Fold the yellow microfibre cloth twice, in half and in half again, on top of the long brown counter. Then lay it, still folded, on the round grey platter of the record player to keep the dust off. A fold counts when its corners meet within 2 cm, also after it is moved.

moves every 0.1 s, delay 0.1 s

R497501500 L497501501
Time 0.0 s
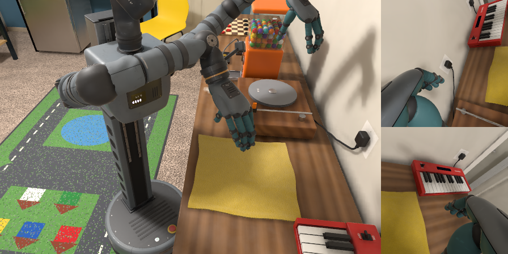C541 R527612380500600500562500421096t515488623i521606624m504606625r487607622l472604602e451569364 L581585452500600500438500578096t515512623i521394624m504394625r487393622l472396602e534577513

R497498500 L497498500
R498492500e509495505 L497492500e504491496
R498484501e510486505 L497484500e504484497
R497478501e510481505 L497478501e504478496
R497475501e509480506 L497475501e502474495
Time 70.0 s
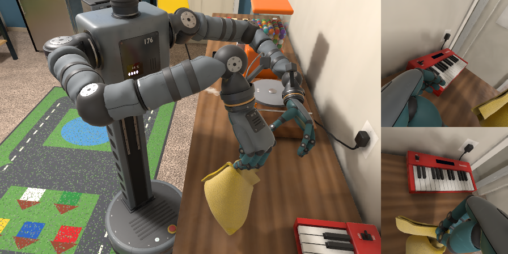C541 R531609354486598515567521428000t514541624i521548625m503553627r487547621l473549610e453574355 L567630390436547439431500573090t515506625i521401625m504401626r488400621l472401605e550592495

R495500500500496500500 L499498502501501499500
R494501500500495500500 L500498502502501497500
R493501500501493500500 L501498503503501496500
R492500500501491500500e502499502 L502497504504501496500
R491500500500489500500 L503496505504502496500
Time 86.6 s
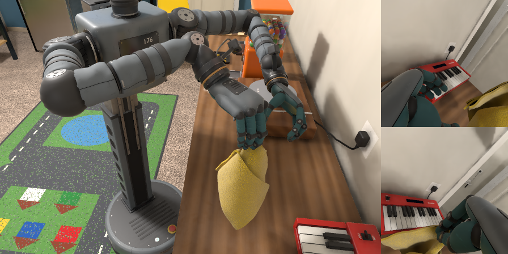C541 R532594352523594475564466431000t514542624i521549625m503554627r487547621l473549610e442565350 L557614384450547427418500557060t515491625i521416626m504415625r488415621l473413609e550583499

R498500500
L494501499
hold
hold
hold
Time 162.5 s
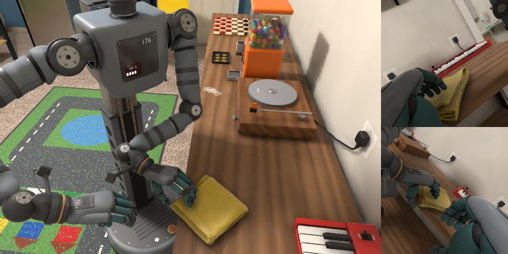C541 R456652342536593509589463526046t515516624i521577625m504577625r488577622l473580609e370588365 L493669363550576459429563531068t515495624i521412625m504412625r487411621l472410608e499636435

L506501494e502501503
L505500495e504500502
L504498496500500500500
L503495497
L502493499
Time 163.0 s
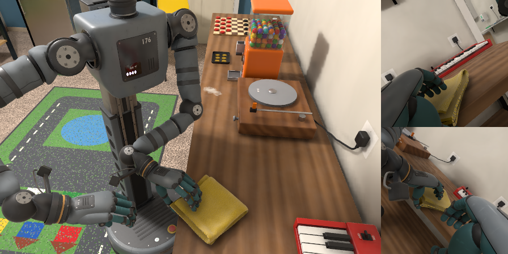C541 R456652342536593509589463526046t515516624i521577625m504577625r488577622l473580609e370588365 L496668361550577459429563531068t515495624i521412625m504412625r487411621l472410608e499636436

L502492500
L502493500
L501496500
hold
hold
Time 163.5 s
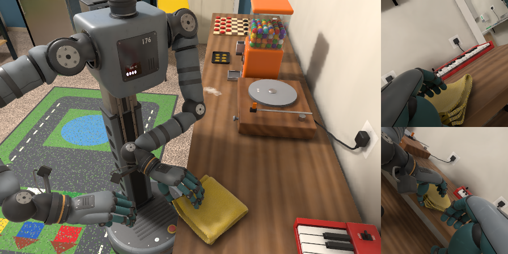C541 R456652342536593510589463526046t515516624i521577625m504577625r488577622l473580609e370588365 L497665361550577459429563531068t515495624i521412625m504412625r487411621l472410608e501636435

L498500501
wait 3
Lt500494500i500505500m500505500r500506500l500508501
L498501501
L497502502i500505500m500505500r500506500
L497502502t500495500i500505500m500505500r500505500l500505500e499502504
L497502501t500496500i500505500m500505500r500505500l500505500e498503505
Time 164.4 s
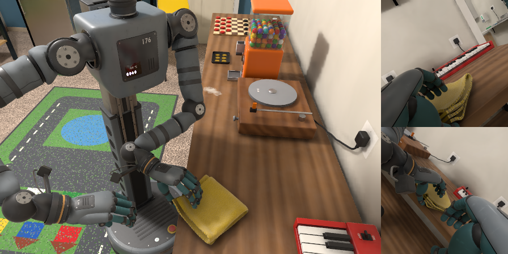C541 R456652342536593509589463526046t515516624i521577625m504577625r488577622l473580609e370588365 L497666361550577459429563531054t515488624i521419625m504419625r487419621l472419609e501636436

L497502501t500496500i500505500m500505500r500505500l500505500e499503504
L498501502t500496500i500505500m500505500r500505500l500505500e501502503
L498501502t500496500i500505500m500505500r500505500l500505500
L498502502t500496500i500505500m500505500r500505500l500505500
L497502502t500496500i500505500m500505500r500505500l500505500
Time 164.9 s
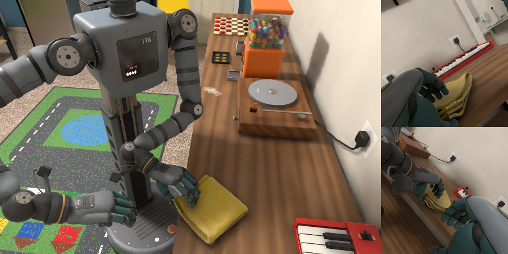C541 R456652342536593510589463526046t515516624i521577625m504577625r488577622l473580609e370588365 L496666362550577459429563531042t515483624i521426625m504426625r487426621l472427609e499637438

L497502502t500496500i500505500m500505500r500504500l500505500
Lt500495500i500505500m500505500r500504500l500505500
L498502501t500495500i500505500m500505500r500504500l500505500
L498502502t499500500i500505500m500505500r500504500l501506500
L498502502i500505500m500505500r500504500l501506500
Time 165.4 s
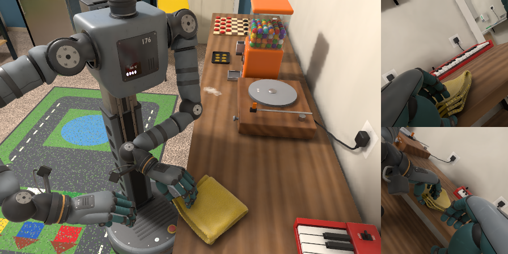C541 R456652342536593509589463526046t515516624i521577625m504577625r488577622l473580609e370588365 L495667363550577459429563531029t516478625i521434625m504434625r487433621l472435609e499638438

L498502502t499502500i500505500m500505500r500504500l500505500
Li500505500m500505500r500504500l500505500
Li500505500m500505500r500504500l500505500
Li500505500m500505500r500504500l500505500
Li500505500m500505500r500504500l500505500
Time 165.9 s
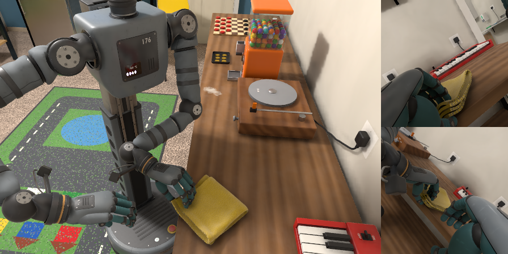C541 R456652342536593510589463526046t515516624i521577625m504577625r488577622l473580609e370588365 L495668363550576459429563531024t515480625i521441626m504441625r487439621l472443609e499638439

Li500506500m500505500r500504500l500506500
Li500506500m500506500r500505500l500506500
Li500506500m500506500r500505500l500505500
Li500507499m500507499r500505500
Li500506498m500507499r500505500
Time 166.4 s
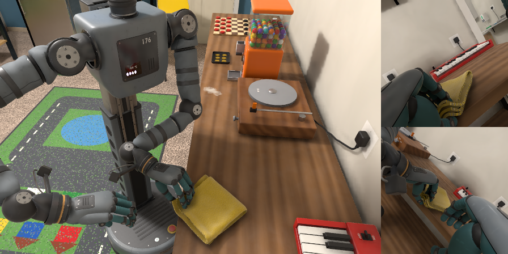C541 R456652342536593510589463526046t515516624i521577625m504577625r488577622l473580609e370588365 L495668363550576459429563531017t515480625i521449626m504448626r487445622l472451610e499638439

Lt501488498m500503498r500508500
Lt501479496i499507497m501505497
Lt502472493i499509496m501507496
Lt502476494
Lt501483496i500506497m500505498
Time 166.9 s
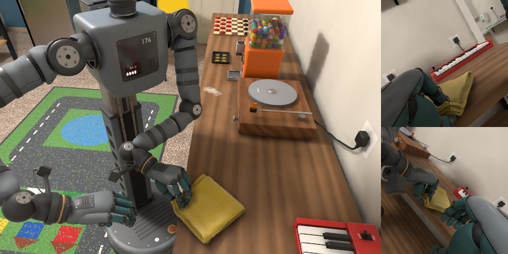C541 R456652342536593510589463526046t515516624i521577625m504577625r488577622l473580609e370588365 L495667363550577459429563532007t515474624i520453624m504452625r487452622l472451609e499638439

Lt500489498i500504499m500503499
L500500500m500504499
L499499500t500488498m501504499
L499498500500499500500
L499498500
L499499500
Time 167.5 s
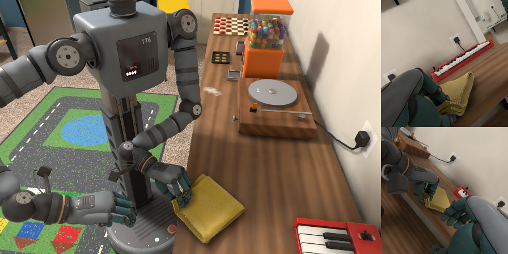C541 R456652342536593510589463526046t515516624i521577625m504577625r488577622l473580609e370588365 L495667363550577460428563531007t515474625i521452625m504452626r487452622l472451609e498638438

L499499500t501487497i500506498m500504498
Lt501485497
hold
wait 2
R497500501 L498500500
R498495501e505501497 L498495500e504494499
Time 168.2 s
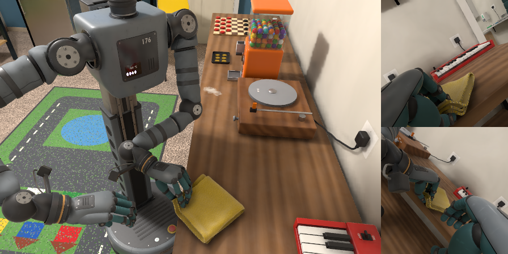C541 R456652342536593509589463526046t515516624i521577625m504577625r488577622l473580609e369588365 L495666363550577459429563531007t516473625i522451625m504452626r487453622l472451609e499638438

R498488501e505493497 L499487500e504486499
R497481501e504487497 L499480501e504480500
R497476501e503484498 L499476501e504478500
R497475501e504484498 L498475500e504478499
R497479501e504486497 L498478500e504479499
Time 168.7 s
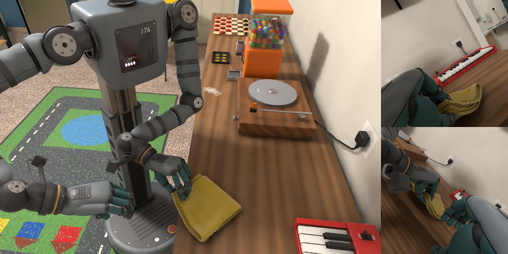C541 R456640342536593509589463526046t515516624i521577625m504577625r488577622l473580609e369577365 L495655363550577459429563531007t516473625i522451625m504452626r487453622l472451609e499628438

R498482501e505489497 L498481500e503480500
R498482501e505489497 L499482500e503480500
R497482501e505488497 L499481501e504480500
R497482501e505488497 L499482501e504480500
R497485501e505490497 L498484500e503480500
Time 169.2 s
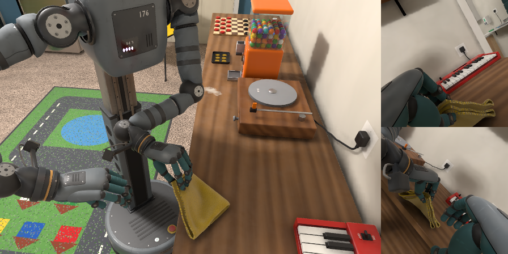C541 R456629342536593509589463526046t515516624i521577625m504577625r488577622l473580609e369566365 L495644363550577459428563531007t516473625i522451625m504452626r487453622l472451609e499617438

R497490501e506494497 L498490500e501482500
Re505500497
hold
hold
L499499500
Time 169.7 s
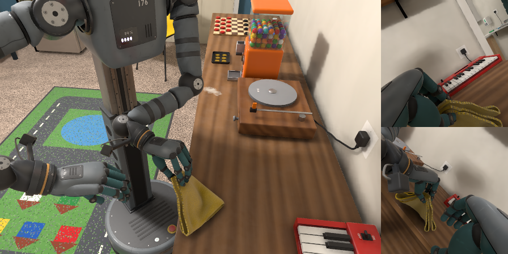C541 R456627342536593510589463526046t515516624i521577625m504577625r488577622l473580609e369563365 L495641363550577459428563531007t516473625i522451625m504452626r487453622l472451609e499613438

hold
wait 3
L502496500501501501500
L505491500501501503500
L508486500500502504500
L511483501500502505500
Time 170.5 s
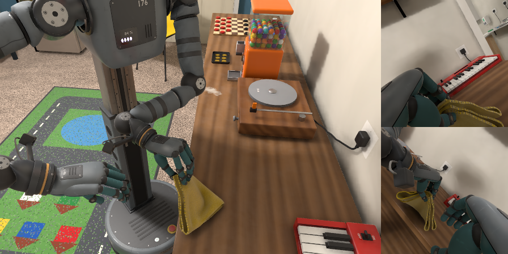C541 R456627342536593509589463526046t515516624i521577625m504577625r488577622l473580609e369562365 L497639363547579459427560532007t516473625i522451625m504452626r487453622l472451609e503613439

L514479500500503507500
L516476500500503508500
L520473501500503508500
L523470502499503509500t500483496i498509497m501505498e531489507
L526467504499503510500t501481495i498510496m501505497e533487508
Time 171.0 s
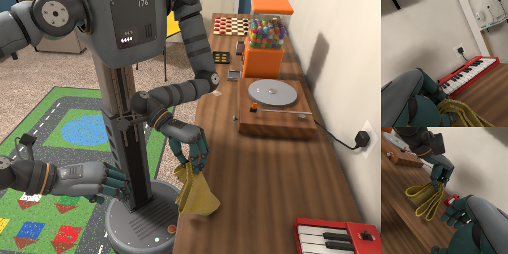C541 R456627342536593510589463526046t515516624i521577625m504577625r488577622l473580609e369562365 L507626363532585457421549537007t516473625i522451625m504452626r487453622l472451609e516610442

L530465505500502510500t501479494i498511496m501506497
L533464508500502510500t501477493i498511495
L535464512499502510500t502475492i498512495m500507497
L536466515498501508500t502474491i499514494m500507496e530484519
L537469518498500507500e529483521
